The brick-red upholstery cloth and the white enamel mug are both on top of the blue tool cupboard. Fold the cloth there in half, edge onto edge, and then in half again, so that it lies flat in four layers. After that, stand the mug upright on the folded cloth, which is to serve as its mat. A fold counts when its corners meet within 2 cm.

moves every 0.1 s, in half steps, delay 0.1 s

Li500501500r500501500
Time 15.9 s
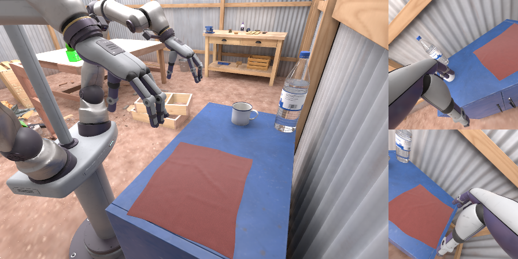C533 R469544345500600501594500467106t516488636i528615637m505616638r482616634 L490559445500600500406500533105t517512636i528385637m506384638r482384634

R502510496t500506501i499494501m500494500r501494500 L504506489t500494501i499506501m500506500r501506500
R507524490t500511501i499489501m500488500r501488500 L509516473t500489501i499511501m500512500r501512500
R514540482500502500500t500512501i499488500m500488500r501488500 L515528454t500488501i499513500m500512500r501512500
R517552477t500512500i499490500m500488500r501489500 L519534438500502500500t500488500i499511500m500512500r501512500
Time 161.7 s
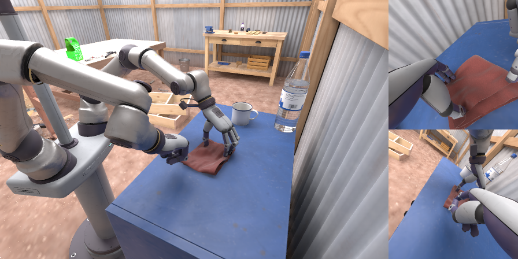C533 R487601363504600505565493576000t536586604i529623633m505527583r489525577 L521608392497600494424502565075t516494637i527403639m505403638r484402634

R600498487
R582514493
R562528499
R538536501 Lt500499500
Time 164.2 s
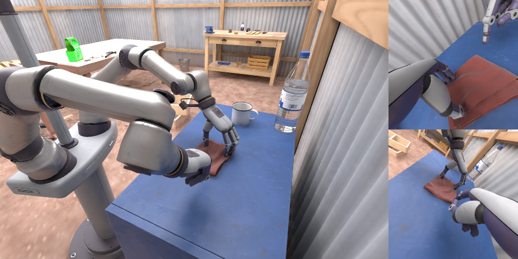C533 R499598341504600505565494576000t536586604i529624633m506527583r489525577 L521608392497600494424502565074t517494637i527403638m505403638r484403634

L497500500
L498488501t500500499
L498474501i500503500m500501499r500504500
L500462500t500496500i500506500m500503499r501507500
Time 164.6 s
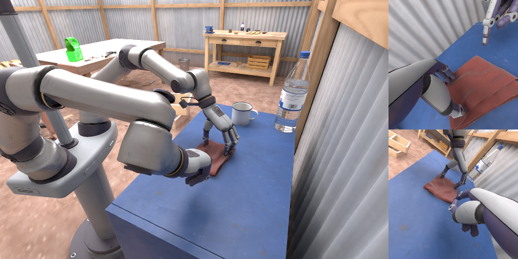C533 R499598341504600505565494576000t536586604i529624633m505527583r489525577 L521606392496600494424501565074t516494637i527404638m506403638r484403634

L499458498t500501500i500499500m500500499r500499500
L499464498t500501500m500499500
L500472500
L500486500
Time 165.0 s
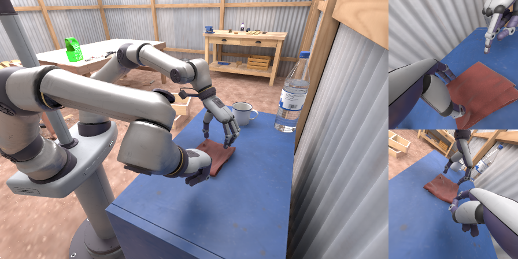C533 R499598341504600505565494576000t536586604i529624633m505527583r489525577 L521598392496600494424501565073t516494637i527404638m506403637r484403634

hold
hold
hold
R492496496 L500490510500494500500t500505500i500495500m500495500r500495500
R481492492 L501480522499484498500t500511500i501489500m500489500r499489500
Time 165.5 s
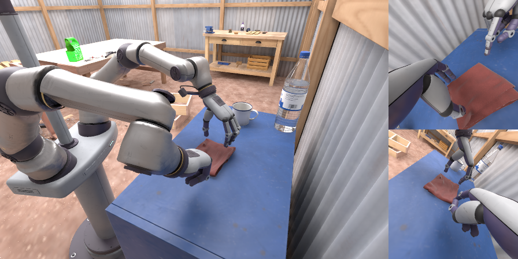C533 R499598341504600505565494576000t536586604i529624633m505527583r489525577 L521597392496600494424501565074t516494637i527403638m505403638r484403634

R472486486 L501470532498476497500t500515499i501486500m500485500r499488500
R465484484 L501466537498472497500t500513499m500486500r499487500
R460480480500502500500 L500460543496470498500t500508499i500496500
R457480480 L499458546496468498500i500496499
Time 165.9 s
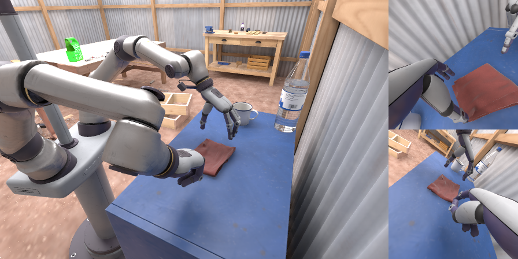C533 R493596338504600505565493576000t536586604i529624633m506527583r489525577 L521592398498600492415503552104t516509636i528389638m505388638r483389634

R457478480 L503460548498466497500m500499500
R457478480 L507464550498464497500
R457480480500502500500 L515470554496464498500i500499500
R457480480 L523476553496466498500
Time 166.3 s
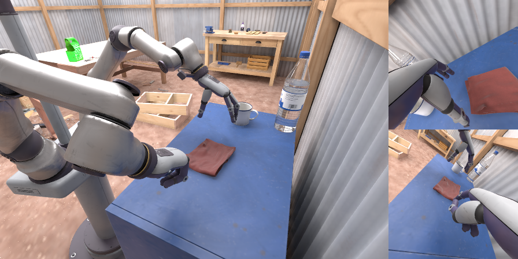C533 R484591333505600505565493575000t536586604i529624633m505527583r489525577 L522583408503599489404506529105t516512636i528385637m505384638r482384634

R456480478 L533484557498466497500
R457480480 L543492560498466497500
R458478481 L554502565496466498500
R457478480501502502500 L564510567496466498500
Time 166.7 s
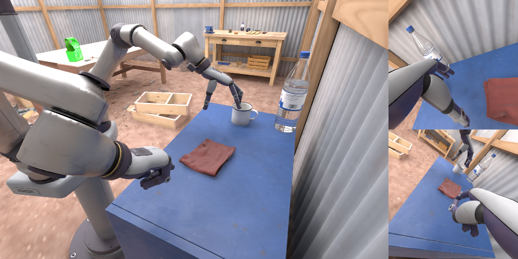C533 R475587329505600505566493575000t536586604i529624633m505527583r489525577 L529579420507599488400508503105t516512636i528385637m506384638r482384634

R457480480 L568514569498464497500
R459480479 L566512568496466495500
R462482483 L560512560498470497500
R469486486 L550510550498474497500
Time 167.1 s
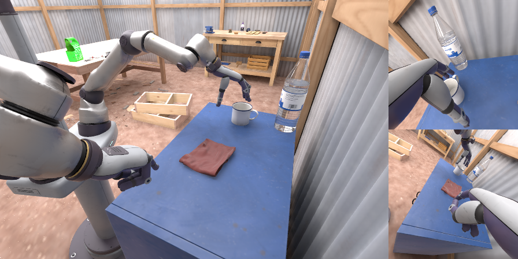C533 R465582324505600505567493574000t536586604i529624633m506527583r489525577 L543581435512598487403509477105t516512636i528385637m505384638r482384634

R476488488 L541510537499480498500
R482490493500502500500 L530506530500486497500
R491496494 L518504517500492497500
R496498498
